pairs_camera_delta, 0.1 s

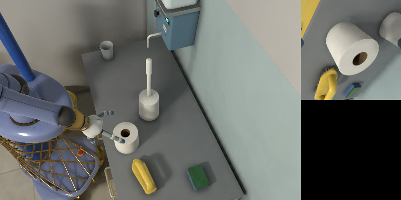R -173 133 1134, 49 30 82, 78 -56 -26, 142, tips 0 -82 147, 71 41 147, -71 41 146. Camera 1161, 0 -56 -83

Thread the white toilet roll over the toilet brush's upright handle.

position x=+13 y=+15 z=+28 rotation rx=-0.1 ry=+0.0 rz=+0.0 thumb thumb_x=+0 thumb_y=+0 thumb_z=+0 index index_x=-1 index_y=-1 index_z=+0 middle middle_x=+0 middle_y=+0 middle_z=+0
